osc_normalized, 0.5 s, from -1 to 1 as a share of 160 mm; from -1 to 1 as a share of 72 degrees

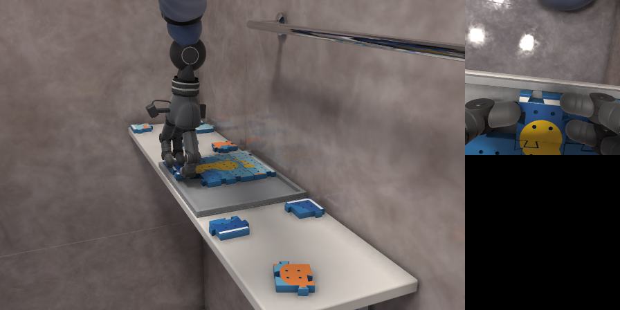R 658 -114 24, -10 4 -99, -5 100 4, 41, tips 0 -33 160, 15 26 159, -15 35 161. Base. Camera 393 -1073 403, 36 87 -33, 92 -38 0

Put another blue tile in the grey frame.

[0.008, -0.003, -0.001, 0.000, 0.000, 0.000, 0.66, 0.000, 0.000, 0.000, 0.000, -0.006, -0.002, 0.000, 0.009, 0.002, 0.000, 0.000, 0.000]
